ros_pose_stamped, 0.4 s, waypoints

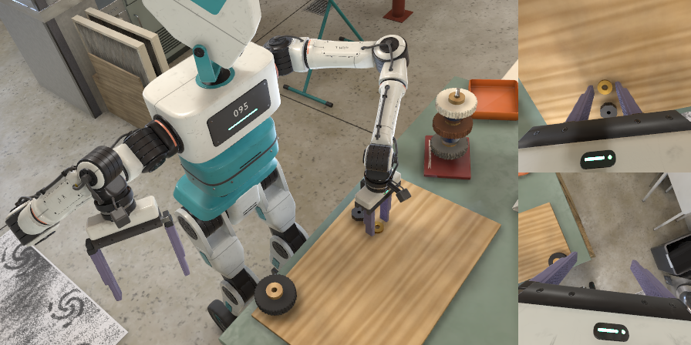R 368 -443 340, 31 -14 -94, -42 -91 0, 128. L 480 131 32, 0 0 -100, 0 -100 0, 52. Camera 982 -548 1166, -57 39 -72, 68 72 -15
right_pose: {position: {x: 0.3675, y: -0.4427, z: 0.3396}, orientation: {x: 0.962, y: -0.212, z: 0.169, w: 0.037}}
right_gripper: {position: 0.1280}
left_pose: {position: {x: 0.4801, y: 0.1305, z: 0.0325}, orientation: {x: 1.000, y: 0.000, z: 0.001, w: 0.001}}
left_gripper: {position: 0.0516}

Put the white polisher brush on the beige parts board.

right_pose: {position: {x: 0.3675, y: -0.4423, z: 0.3401}, orientation: {x: 0.963, y: -0.209, z: 0.168, w: 0.035}}
left_pose: {position: {x: 0.4801, y: 0.1408, z: 0.0840}, orientation: {x: 1.000, y: 0.006, z: -0.001, w: 0.001}}
